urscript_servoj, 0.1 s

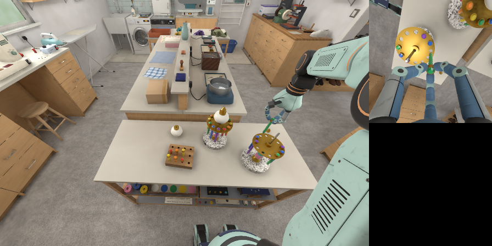R joints 24 17 89 3 66 -17, 456 -201 310, 0 0 -100, 99 -15 0, 14, tips 0 -15 146, 14 7 146, -13 7 146. Torso joints 274. Base. Camera 51 210 742, 66 0 -75, 0 -100 0
servoj([0.4206, 0.2990, 1.5564, 0.0573, 1.1570, -0.2928])
rq_move(230)
set_thumb([0.000, -0.015, 0.146])
set_index([0.014, 0.007, 0.146])
set_middle([-0.013, 0.007, 0.146])
set_torso([0.274])
set_base([0.000, 0.000, 0.0000])

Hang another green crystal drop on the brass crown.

servoj([0.4222, 0.3161, 1.5721, 0.0676, 1.1284, -0.3003])
rq_move(255)
set_thumb([0.000, -0.010, 0.144])
set_index([0.007, 0.003, 0.143])
set_middle([-0.005, 0.004, 0.143])
